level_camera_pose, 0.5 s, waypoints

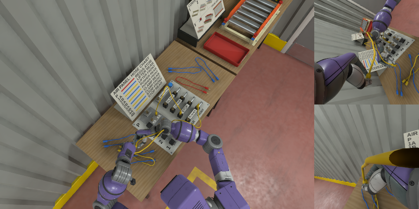R -156 1322 352, -43 60 -67, -84 0 54, 2, tips 15 33 124, 16 57 125, 7 44 63, -10 42 56. L -195 1115 275, -49 81 32, -54 0 -84, 2, tips 16 -35 124, 16 -59 126, 6 -46 62, -10 -43 56. Base. Camera 2370, -2 90 43, 100 2 0
R461830338457560433416500554002t500500500i500500500m500500500r500500500 L451779319451581532446500416002t500500500i500500500m500500500r500500500 B500500500

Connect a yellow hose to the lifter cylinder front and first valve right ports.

R472821344465563431411500545000t503525490i505476489 L457783317481597513449501414000t502484495i503517493
